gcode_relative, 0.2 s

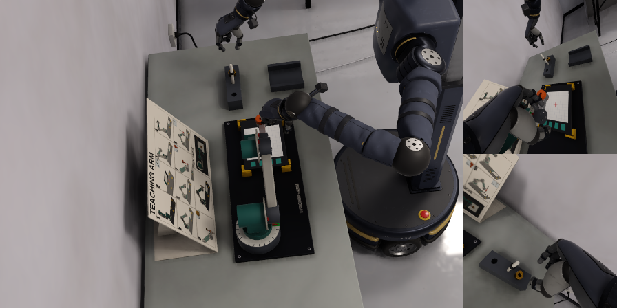R 599 -133 185, 0 0 -100, 100 1 0, 18, tips 15 24 124, 15 70 125, 6 43 75, -10 40 66, -21 39 60. L 469 248 217, 0 0 -100, -58 82 0, 41, tips 15 -19 124, 24 -75 125, 6 -75 125, -10 -41 66, -22 -39 59. Base. Camera 521 1336 1625, 6 -58 -81, -99 6 -12

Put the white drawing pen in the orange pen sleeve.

T1 G91 G1 X6.1 Y14.8 Z-3.6 A0.0 B0.0 C0.0 S18.4
T2 G91 G1 X-22.3 Y30.2 Z-1.5 A0.2 B0.1 C7.8 S40.6
